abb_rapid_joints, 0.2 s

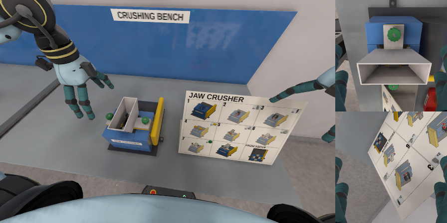R joints 144 81 -109 121 116 -115 15, 331 -332 314, 0 -1 -100, 87 49 0, 112, tips 18 -66 131, 19 66 131, -19 66 131, -19 -66 131. L joints -37 112 64 122 -61 100 50, 357 257 288, 0 -1 -100, 100 -5 0, 112, tips 19 66 131, 19 -66 131, -19 -66 131, -19 66 131. Torso joints 637. Camera 127 6 549, 60 5 -80, 9 -100 0
T_ROB_R: MoveAbsJ [143.9,80.9,-108.7,121.1,115.9,-115.0,14.8], vmax, fine, tool0;
T_ROB_R: g_MoveTo 111.7;
T_ROB_R: Set_thumb [18.5,-65.7,131.4];
T_ROB_R: Set_index [18.6,65.8,131.2];
T_ROB_R: Set_middle [-18.6,65.9,131.3];
T_ROB_R: Set_ring [-18.6,-65.8,131.2];
T_ROB_L: MoveAbsJ [-36.6,112.0,64.2,122.4,-61.0,99.9,49.9], vmax, fine, tool0;
T_ROB_L: g_MoveTo 111.7;
T_ROB_L: Set_thumb [19.1,65.7,131.3];
T_ROB_L: Set_index [18.6,-65.6,131.0];
T_ROB_L: Set_middle [-18.6,-65.6,131.3];
T_ROB_L: Set_ring [-18.6,66.0,131.0];
Set_torso [637.1];

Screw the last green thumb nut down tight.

T_ROB_R: MoveAbsJ [143.9,80.9,-108.7,121.1,115.9,-115.0,14.9], vmax, fine, tool0;
T_ROB_R: Set_thumb [18.5,-65.7,131.7];
T_ROB_R: Set_index [18.6,65.7,131.3];
T_ROB_R: Set_middle [-18.6,66.5,131.4];
T_ROB_R: Set_ring [-18.6,-65.7,131.3];
T_ROB_L: MoveAbsJ [-34.0,104.5,62.3,120.9,-64.8,106.1,42.9], vmax, fine, tool0;
T_ROB_L: Set_thumb [19.0,65.6,131.4];
T_ROB_L: Set_index [18.6,-66.5,131.0];
T_ROB_L: Set_middle [-18.6,-66.5,131.3];
